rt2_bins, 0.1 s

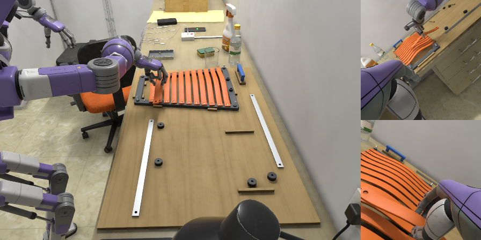R 642 -7 880, 16 -9 -98, 85 -50 19, 19, tips 15 29 124, 23 63 125, 7 63 125, -10 37 62. L 304 357 986, 0 0 -100, -82 57 0, 96, tips 15 12 123, 21 -106 124, 4 -106 125, -13 -107 122. Base. Camera 275 -1008 1479, 33 72 -61, 90 -44 -3

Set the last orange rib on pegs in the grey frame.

0 122 146 128 127 125 132 243 128 128 128 128 128 128 128 128 128 128 128 128 128 128 128 128 128 128 0 128 128 128 128 128 128 128 128 128 128 128 128 128 128 128
